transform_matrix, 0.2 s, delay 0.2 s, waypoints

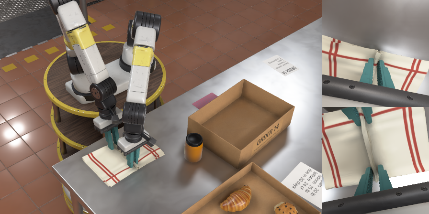R 423 -260 15, 14 0 -99, 0 -100 0, 16. L 545 -261 15, -7 0 -100, 0 -100 0, 12. Camera 1465 -942 1281, -57 50 -65, 65 76 1
right matrix: 0.990 0.000 0.143 0.423 0.000 -1.000 0.004 -0.260 0.143 -0.004 -0.990 0.015; gripper: 0.016
left matrix: 0.997 0.000 -0.072 0.545 -0.001 -1.000 -0.003 -0.261 -0.072 0.004 -0.997 0.015; gripper: 0.012

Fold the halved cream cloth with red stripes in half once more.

right matrix: 0.990 0.005 0.142 0.423 0.004 -1.000 0.004 -0.261 0.142 -0.004 -0.990 0.015
left matrix: 0.998 0.004 -0.070 0.544 0.004 -1.000 0.003 -0.261 -0.070 -0.003 -0.998 0.013; gripper: 0.016
